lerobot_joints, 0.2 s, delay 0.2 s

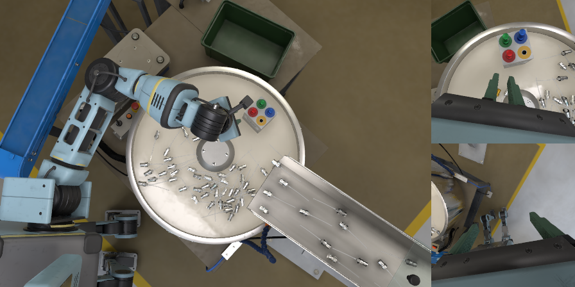R joints 161 38 -77 103 -51 114 -103, 394 -176 283, 0 0 -100, 0 -100 0, 110. L joints 135 74 -82 102 72 -96 44, 548 504 107, 34 29 -90, 37 -92 -16, 20. Torso joints 267. Base. Camera 498 290 1042, 0 14 -99, 100 5 0
{"right_j1.pos": 161.4, "right_j2.pos": 38.4, "right_j3.pos": -77.5, "right_j4.pos": 103.2, "right_j5.pos": -51.4, "right_j6.pos": 114.3, "right_j7.pos": -103.3, "right_grip.pos": 100, "left_j1.pos": 135.5, "left_j2.pos": 73.6, "left_j3.pos": -82.1, "left_j4.pos": 101.9, "left_j5.pos": 71.7, "left_j6.pos": -96.1, "left_j7.pos": 44.5, "left_grip.pos": 18, "t1.pos": 267.4, "forward.pos": 0.0, "left.pos": 0.0, "turn_left.pos": 0.0}

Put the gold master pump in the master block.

{"right_j1.pos": 161.5, "right_j2.pos": 38.4, "right_j3.pos": -77.5, "right_j4.pos": 103.2, "right_j5.pos": -51.3, "right_j6.pos": 114.3, "right_j7.pos": -103.3, "right_grip.pos": 100, "left_j1.pos": 132.9, "left_j2.pos": 72.0, "left_j3.pos": -81.3, "left_j4.pos": 91.5, "left_j5.pos": 91.6, "left_j6.pos": -109.7, "left_j7.pos": 27.8, "left_grip.pos": 18, "t1.pos": 267.3, "forward.pos": 0.0, "left.pos": -0.2, "turn_left.pos": 0.0}
